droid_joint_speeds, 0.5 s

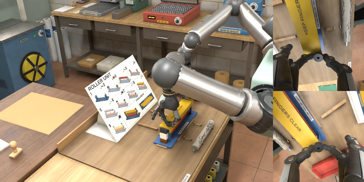R joints 129 23 -128 109 -59 26 -159, 506 -127 986, 0 0 -100, 87 -49 0, 21, tips 0 -20 144, 23 79 145, 0 18 146, -23 79 145. L joints 122 29 -115 116 -70 21 158, 467 126 987, 0 0 -100, -96 28 0, 21, tips 0 20 144, 23 -78 145, 0 -19 146, -23 -82 144. Torso joints 700. Base. Camera -54 1201 1825, 47 -73 -49, -86 -51 -5

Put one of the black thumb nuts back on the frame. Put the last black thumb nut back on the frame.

[-0.14, 0.07, 0.19, -0.03, -0.20, -0.06, 1.52, 0.95, 0.000, 0.000, 0.000, 0.000, 0.000, 0.000, 0.000, 0.000, 0.000, 0.000, 0.000, 0.000, 0.09, -0.04, -0.14, 0.01, 0.13, 0.04, -1.57, 0.95, 0.000, 0.000, 0.000, 0.000, 0.000, 0.000, 0.000, 0.000, 0.000, 0.000, 0.000, 0.000, -0.001, 0.000, 0.000, 0.000]
